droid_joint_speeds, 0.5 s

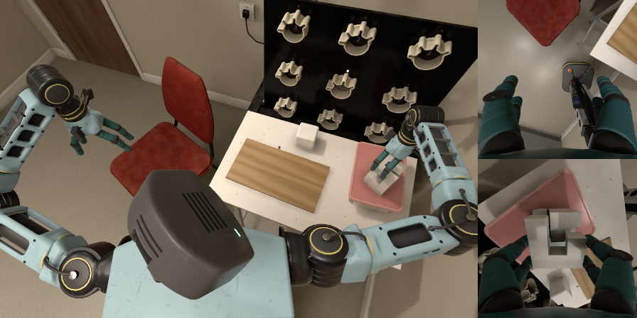R joints 68 87 -74 81 -85 89 46, 392 -550 179, -8 9 -99, -60 79 12, 73, tips 19 -44 131, 19 45 131, -19 45 131, -19 -44 131. L joints 111 66 -78 109 109 -116 138, 399 290 411, 0 0 -100, 0 -100 0, 112, tips 19 66 131, 19 -66 131, -19 -66 131, -19 66 131. Torso joints 710. Base. Camera -26 -112 1020, 49 5 -87, -4 -100 -8

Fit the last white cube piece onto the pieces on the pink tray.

[-0.02, -0.01, -0.01, -0.01, 0.00, -0.03, 0.00, 0.48, 0.000, 0.000, 0.000, 0.000, 0.000, 0.000, 0.000, 0.000, 0.000, 0.000, 0.000, 0.000, 0.00, 0.00, 0.00, 0.00, 0.00, 0.00, 0.00, 0.00, 0.000, 0.000, 0.000, 0.000, 0.000, 0.000, 0.000, 0.000, 0.000, 0.000, 0.000, 0.000, 0.000, 0.000, 0.000, 0.000]
